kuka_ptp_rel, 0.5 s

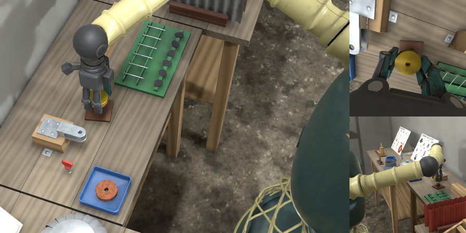R joints 104 16 81 88 104 85 -116, 756 115 80, 0 1 -100, 12 -99 -1, 55. Torso joints 454. Camera 239 833 1277, 21 -52 -83, -91 -42 4

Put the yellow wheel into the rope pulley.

PTP_REL {A1 2.00, A2 -7.11, A3 1.76, A4 -0.78, A5 2.39, A6 0.56, A7 6.39}
GRIP(45.7)
